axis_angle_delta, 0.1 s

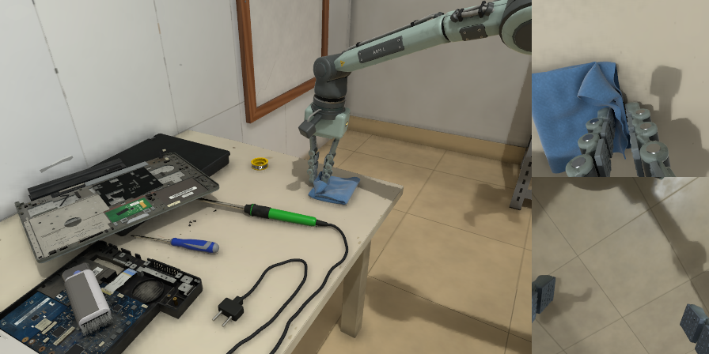R 548 90 189, 0 0 -100, 0 100 0, 116. L 560 685 30, 6 8 -100, 55 83 10, 14. Camera -154 906 465, 85 -12 -50, -17 -98 -5

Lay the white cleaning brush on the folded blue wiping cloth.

right position: 0.0 0.0 0.0
left position: 0.5 0.7 0.0; rotation: 0.91 -0.40 -0.06 1.0
